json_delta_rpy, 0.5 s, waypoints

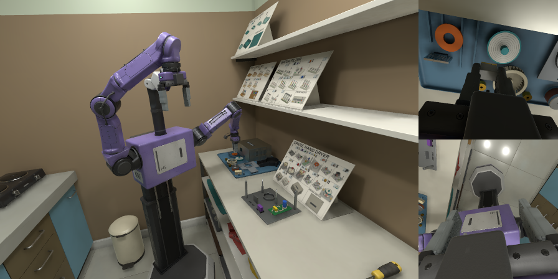R 351 -74 598, 1 0 -100, 0 -100 0, 94. L 4 699 92, 0 2 -100, 86 -51 -1, 27. Base. Camera 975 -497 682, -70 65 -30, 70 71 -8

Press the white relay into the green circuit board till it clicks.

{"right": {"position": {"x": 0.1, "y": 0.0, "z": 0.0}, "rotation": {"roll": 0.1, "pitch": 0.0, "yaw": 0.0}}, "left": {"position": {"x": 187.7, "y": -126.4, "z": 19.9}, "rotation": {"roll": -0.7, "pitch": 0.1, "yaw": 2.1}, "grip": 0.00}}
